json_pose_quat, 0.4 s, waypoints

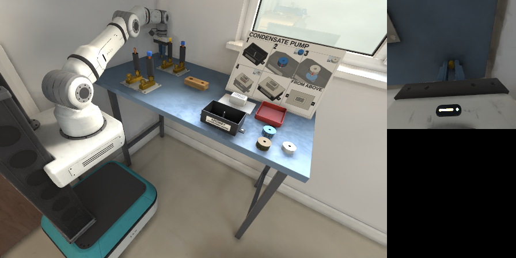R 777 208 816, 0 0 -100, 0 100 0, 15. Camera -177 -624 1222, 67 36 -64, 54 -84 9
{"arm": {"position": [0.777, 0.208, 0.816], "rotation": [0.002, -0.001, -1.000, 0.000], "gripper": 0.015}}

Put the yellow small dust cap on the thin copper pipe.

{"arm": {"position": [0.764, 0.206, 0.883], "rotation": [0.001, -0.001, -1.000, 0.000], "gripper": 0.012}}
